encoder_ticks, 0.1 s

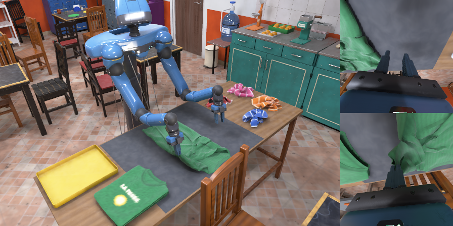R joints -1 41 78 -1 -103 3, 702 -206 928, 27 -1 -96, 4 100 1, 2. L joints 5 32 91 7 -109 -22, 646 237 914, 26 -10 -96, 35 94 0, 36. Torso joints 607. Base. Camera 1562 -952 1981, -65 52 -56, 65 76 -3
2035,2515,2934,2041,874,2087,2,2103,2414,3088,2131,810,1801,36,607,0,0,2048

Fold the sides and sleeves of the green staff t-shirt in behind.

2046,2517,2914,2025,883,2139,1,2103,2414,3088,2131,810,1801,36,607,0,0,2048
